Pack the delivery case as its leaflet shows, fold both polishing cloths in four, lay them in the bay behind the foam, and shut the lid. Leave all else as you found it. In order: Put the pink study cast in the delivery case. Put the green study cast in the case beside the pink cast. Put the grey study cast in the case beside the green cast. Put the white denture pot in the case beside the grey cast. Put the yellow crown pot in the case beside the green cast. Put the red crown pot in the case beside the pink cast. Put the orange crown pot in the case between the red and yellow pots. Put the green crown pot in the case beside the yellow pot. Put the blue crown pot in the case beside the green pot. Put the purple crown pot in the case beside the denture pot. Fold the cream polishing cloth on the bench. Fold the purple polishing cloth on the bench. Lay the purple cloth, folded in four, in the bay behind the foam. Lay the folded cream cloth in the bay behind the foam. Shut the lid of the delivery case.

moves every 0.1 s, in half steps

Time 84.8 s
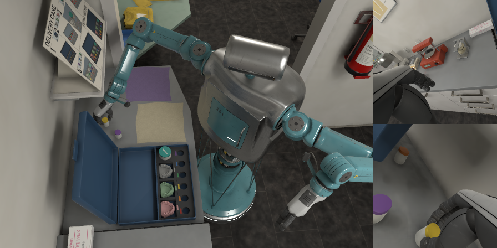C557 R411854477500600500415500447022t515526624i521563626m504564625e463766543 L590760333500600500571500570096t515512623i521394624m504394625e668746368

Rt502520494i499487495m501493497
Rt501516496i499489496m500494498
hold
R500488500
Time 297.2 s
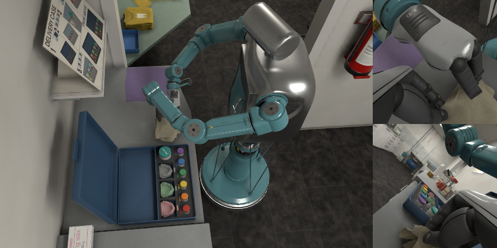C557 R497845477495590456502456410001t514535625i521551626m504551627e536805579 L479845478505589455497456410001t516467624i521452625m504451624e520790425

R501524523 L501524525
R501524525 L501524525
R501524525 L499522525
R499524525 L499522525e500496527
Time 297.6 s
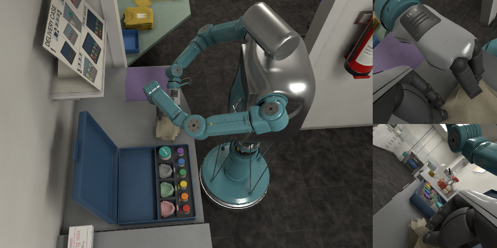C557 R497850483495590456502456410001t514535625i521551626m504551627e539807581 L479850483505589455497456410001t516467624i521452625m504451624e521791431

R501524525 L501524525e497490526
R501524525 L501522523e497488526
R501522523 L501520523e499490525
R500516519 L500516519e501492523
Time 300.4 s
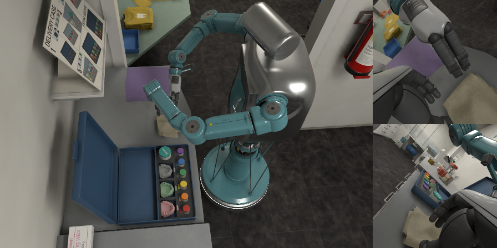C557 R497843501494595469489469406036t515521624i521572625m504572625e542796595 L477842485504596472508472404036t515479624i521428625m504427625e518783422

R495486525520524492500 L492484452525480507500
R492488523519526492500 L494486452521476508500e525522417
R494490521515528493500 L494490454517472507500
R492492521511530495500 L496492459514470504500
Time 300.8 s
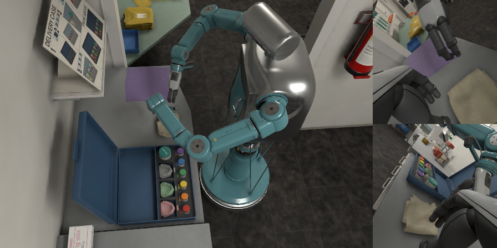C557 R496841506495598482469482407036t515521624i521572625m504572625e542791598 L476839476502599488527488405036t515479624i521428625m504427625e522787404

R489492518511530495500 L497494461512468505500
R486494517509530495500 L497496463509468503500
R486494515509532495500 L498496465507468504500
R483496513507532496500 L499496469507468502500
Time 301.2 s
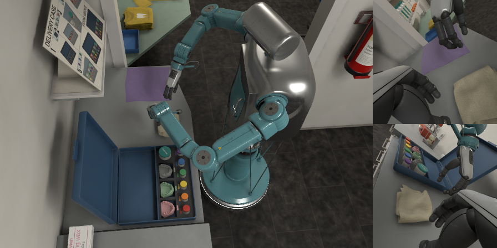C557 R493839510495599490448489415036t515521624i521572625m504572625e542790599 L475838469501600495549495413036t515479624i521428625m504427625e528789393

R483496512507532496500 L498496471507468502500
R482496510506532498500 L498498471507468502500
R481496508506532498500 L500498473505466503500
R480498504503532497500 L501500477503466503500
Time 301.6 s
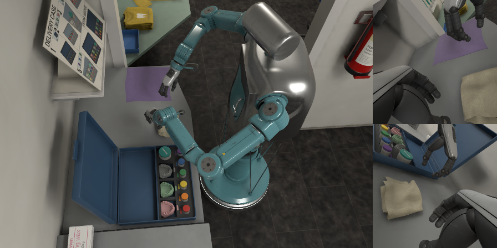C557 R489839512496600495429494430036t515521624i521572625m504572625e542792597 L475837463500600500569499428036t515479624i521428625m504427625e532790387

R480496502503532497500 L502500479502468501500
R479496500503532497500 L502502479502468501500
R479496498503532497500 L504502480500466500500
R475498495501532498500 L505500482500466500500
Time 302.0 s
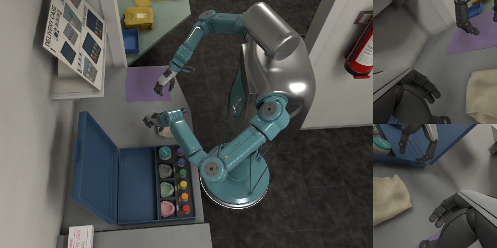C557 R484838512497600498414497448036t515521624i521572625m504572625e539795593 L475837459500600501585501447036t515479624i521428625m504427625e535793384

R475498493501532498500 L505500484500466500500
R474498491503532497500 L508500485500466500500
R472496490503530497500 L509500487498468499500e501504502
R476496491501524498500 L507500489498474499500e497500503
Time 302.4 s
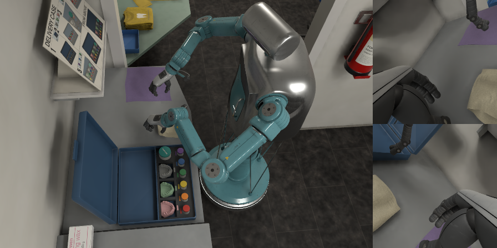C557 R479837511500600499405500469036t515521624i521572625m504572625e534797585 L477837455500600500595500468036t515479624i521428625m504427625e537794384

R484498495502518499500 L505500494498482499500
R493500496
R498500499500502500500 L500500500500498500500
R500500500
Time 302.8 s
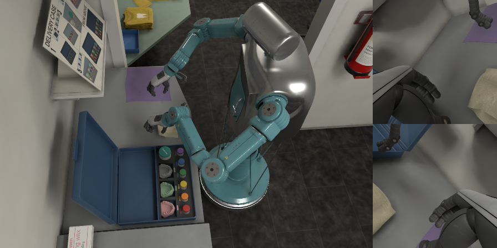C557 R477837510500600500403500474036t515521624i521572625m504572625e533798582 L477837455500600500597500474036t515479624i521428625m504427625e536795384

hold
B500499500
B501493500
B505483501
B509470502
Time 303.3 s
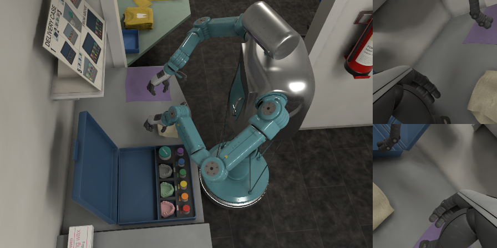C557 R477837512500600500403500474036t515521624i521572625m504572625e532798585 L477837457500600500597500474036t515479624i521428625m504427625e536795387

B512459503
B514450504
B515444504
B516440504
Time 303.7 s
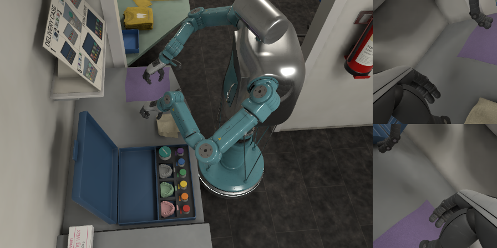C557 R470837532500600500404500473036t515521624i521572625m504572625e524798605 L470837477500600500597500475036t515479624i521428625m504427625e530795407

B517440504
B516442504
B515447503
B513455503
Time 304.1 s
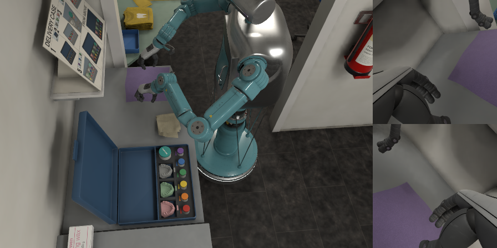C557 R461837557500600500404500472036t515521624i521572625m504572625e515798630 L462837502500600500597500476036t515479624i521428625m504427625e523795432

B510464503
B506475502
B503488501
hold
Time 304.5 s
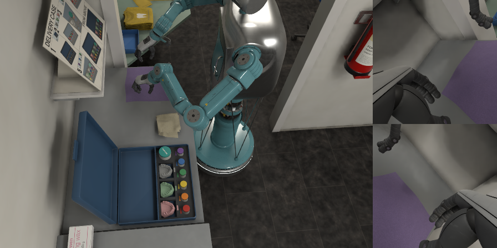C557 R457837568500600500404500471036t515521624i521572625m504572625e511798641 L459837513500600499597500477036t515479624i521428625m504427625e520795443

hold
hold
hold
hold
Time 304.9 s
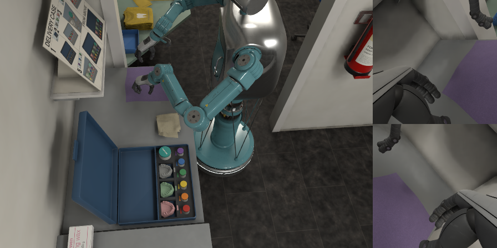C557 R457837567500600500404500471036t515521624i521572625m504572625e511798641 L459837512500600500597500477036t515479624i521428625m504427625e520795443

hold
R500502500 L500502500
R501508502500504500500 L503506510500494500500
R502518506500508500500 L503512518500488500500
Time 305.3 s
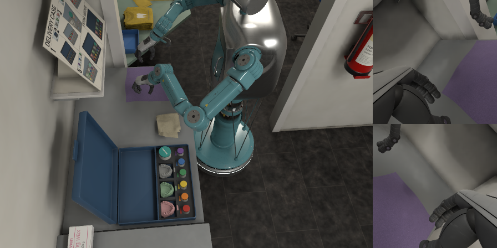C557 R457838567500600500404500472036t515521624i521572625m504572625e511798641 L459838512500600500598500478036t515479624i521428625m504427625e520795444

R504528507500512500500 L506520525500484500500
R504536507500516500500 L507528529500480500500
R504540507499514498500 L507536531500480500500
R502540506502512499500 L507538529500482500500
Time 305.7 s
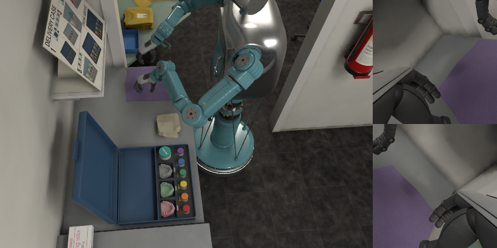C557 R458845568500600500402500482036t515521624i521572625m504572625e513802640 L460843518500600500600500491036t515479624i521428625m504427625e519800451

R501538504502508499500 L507542523500486500500
R501538502500506500500 L505542517500490500500
R501540502 L503546510
R500538500 L501544504500498500500
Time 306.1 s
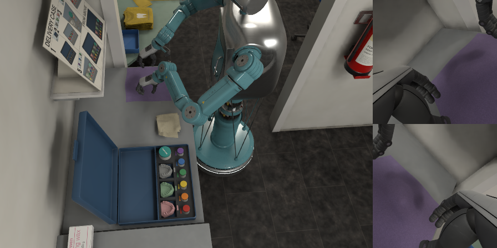C557 R458853569501600500401501487036t515521624i521572625m504572625e515806639 L461853522501600500600499499036t515479624i521428625m504427625e520806456

R500530500 L500536500
R500520500 L500524500
R502512499 L500514500
hold
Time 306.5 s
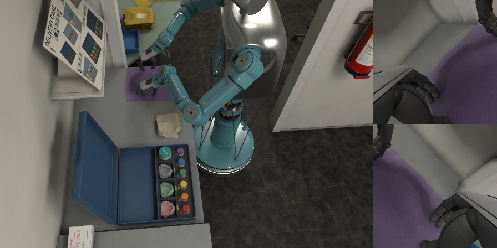C557 R458858569501600500401501487036t515521624i521572625m504572625e517807638 L461858522501600500600499500036t515479624i521428625m504427625e521808457

R500500500
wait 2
R500504500 L500506500
R500510500 L500510500
R500516500 L502514499
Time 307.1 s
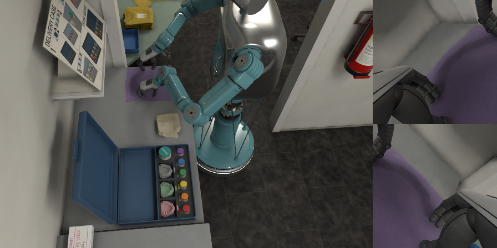C557 R458859569501600500401501486036t515521624i521572625m504572625e517808638 L461860522501600500600499500036t515479624i521428625m504427625e521808457

R500514500 L500514500
R500512500 L500512500
R502510499
L502510499
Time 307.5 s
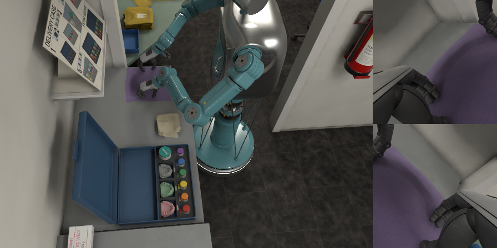C557 R458860569500600500401500487036t515521624i521572625m504572625e517808638 L461861522500600500600500500036t515479624i521428625m504428625e522809457

Rm500501501 Lm500500501
R502508499
Rt501501501 L502508499
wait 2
R500506500 Lt501499500i501499500m501500501
Rm501501501
hold
Rt501500500 Li500499500
hold
Rm500502500 Lm500499500
Rt500505499i500497500m500498500 Lt500497500i500502500m500502500
Rt500507500i500495500m499495500 Lt500495500i500504500m500505500
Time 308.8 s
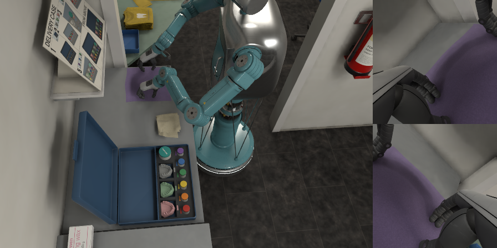C557 R458860569500600500401500487035t515522625i521572625m505572625e517808637 L461861522500600500600500500035t515478624i522428625m505428625e522809457

Rt500506500i500495500 L500506500
R502508499t500505500i500495500m500495500 Lt500496500i500505500m500504500
Rt500506500i500495500m500495500 L502508499t500496500i500505500m499504500
Ri500495500m500495500 Lt500496500m499504500
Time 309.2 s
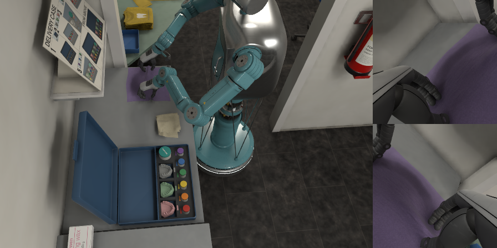C557 R458860569500600500401500487024t514526625i521565625m504565625e517808637 L461861522500600500600500500026t515474624i522433625m504434625e522809457

Rt501506500i500495500m500495500 Lt500496500i500505500m500504500
R499506502t501507499i500495500m500495500 Lt500495500i500505500m500504500
Rt501507499i500494500m500495500 Li500505500m500504500
Rt500507499i500494500m500495500 Lt500495500i500505500m500504500
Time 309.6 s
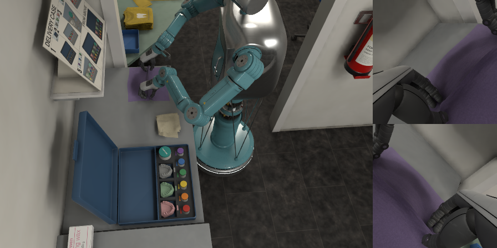C557 R458860569501600500401501486011t515533624i521559626m504559625e517808638 L461860522500600500600500500016t515470625i521438625m504438625e522809457

R500506500i500494500m500495500 Lt500495500i500505500m500504500
Rt500504500i500494500m500495500 Lt501495500i500505500m500504500
R502508499t500504500i500494499m500495500 Lt501494500i500506500m500504500
Rt500504500i500493499m500495500 Lt500494500i500506500m500505500
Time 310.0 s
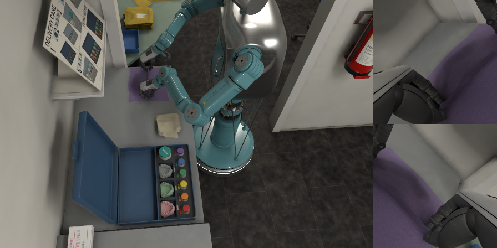C557 R458860569500600500401500487001t515537625i521553626m504553626e517808637 L461860522500600500600500500007t515466625i522444626m504443625e522809457

Rt500505500m500494500 Lt500494499i500506499m500505500
Rt501504499i500497499m500498499 Lt500493499i500507499m500505500
Rt501510497i499493498m500496498 L499508498t500496500m500505500
Rt501514496i499491497m501495498 Lt500498499i499506498m500505500
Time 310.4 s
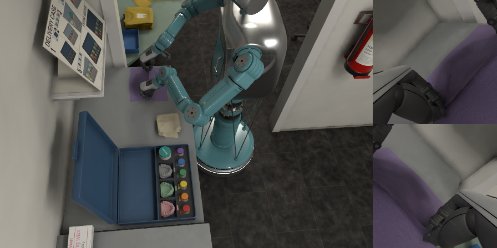C557 R458860569500600500401500487000t515537625i522552626m504551626e517808637 L462860522500600500600500500000t515463625i522448626m504448626e522809457

L501508498t500495499i499503499m500502500
Lt501490497i499506498m500502498
R502508501i498491497m500496498 Lt501485496i499508497m500503498
Lt501485496i499509497
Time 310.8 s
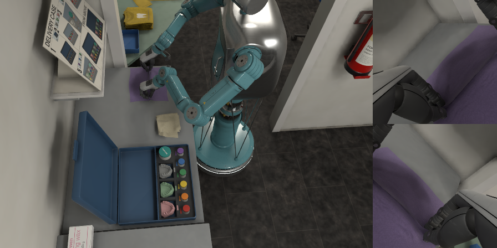C557 R458860569500600500401500486000t515537625i521551626m504551626e517808637 L461860522500600500600500499000t515463625i522449626m503449626e522809457

hold
Rm500495498 Lm501504498
hold
R501506502 L501506498
R502498501 L501498498
R502490501 L500488500498500501500
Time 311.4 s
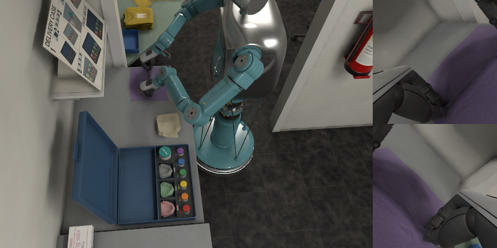C557 R458860569501600500401501486000t514537625i521551626m504550626e517808637 L462860522501600500600499500000t515462626i522449626m504449626e522809457

R501474502 L500474500
R500464500 L500464500
R499460498501500502500t502514496 L499460498
R501462498501500502500 L499460498499500502500i498509497
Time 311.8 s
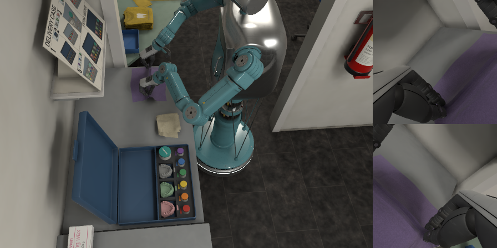C557 R459852569500600500401500486000t514537625i521551626m504551626e516807638 L462852522500600500600500500000t515462626i522449626m504449626e520807457

R501462498499500504500 L501462498499500504500
R501460498499500504500i499490496 L501462496499500504500
R501460498499500504500 L501462496499500504500
R501460498499500504500 L501462496500500506500
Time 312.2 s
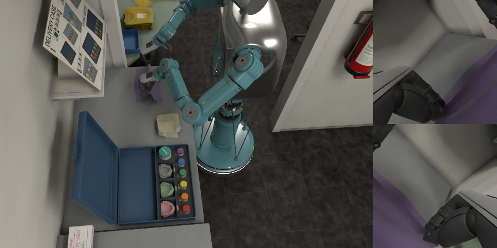C557 R459844568496600500401496486000t515538625i521552626m504551626e515805639 L462844521496600499600504499000t514463626i521449626m504449626e519805455

R499462498500500506500 L501462496500500506500e495484489
R497462497499500509500 L499462496500500508500e493484490
R496462495499500511500 L497462497501500510500
R496464495498502513500e492490502 L496464495500500513500
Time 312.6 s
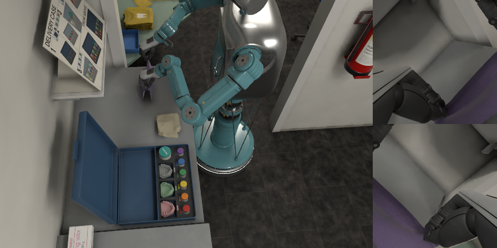C557 R458836567490599499401489487000t515538625i521552626m504551626e513803639 L461836521489599500599511500000t514463626i521449626m504449626e518802453

R496462493498502515500 L494462494498500515500
R494464494497500518500 L494464494500500519500
R493472492498500520500 L494474494500500521500
R494482494498500521500 L493484492500500521500
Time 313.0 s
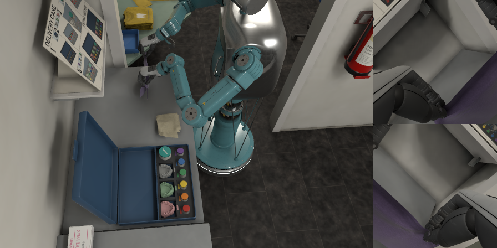C557 R456829566476597497404476488000t515538625i521551626m504551626e513802640 L459829519475597500597525500000t514463626i521449626m504449626e519801451

R493492492496500522500 L491492492500502521500
R491500492496500522500 L489498493500502521500
R492504494498500521500 L489504493501500523500
R492504494498500521500 L491506492501500523500
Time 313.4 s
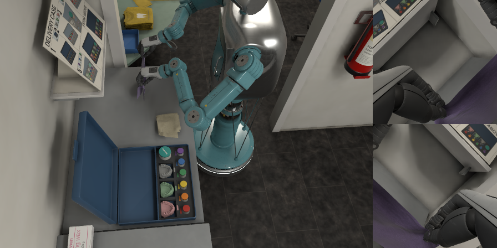C557 R454828564461592495409461488000t515538625i521551626m504551626e515804640 L456829518460592500592540499000t514463626i521449626m504449626e522803448

R493504496497500518500 L492504494499500517500
R495504497498500513500 L494502495499500511500
L497502497500500506500
L499502498
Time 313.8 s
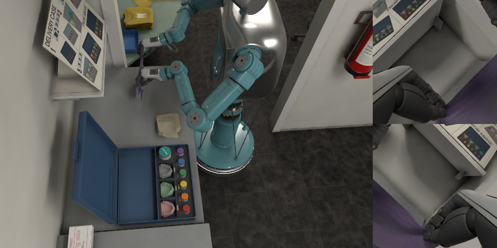C557 R453829564454589494412454489000t515538625i521551626m504551626e517806640 L455829517454589500589546499000t514463626i521449626m504449626e524804447

hold
hold
hold
hold
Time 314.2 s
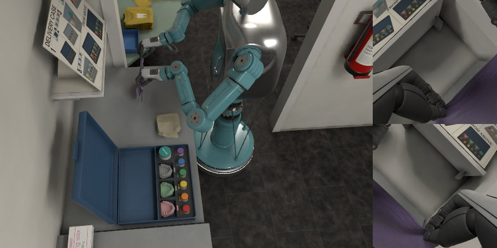C557 R453829564454589494412454489000t515538625i521551626m504551626e517807640 L455829517453589500589547499000t514463626i521449626m504449626e524804447

L500500500
hold
hold
hold
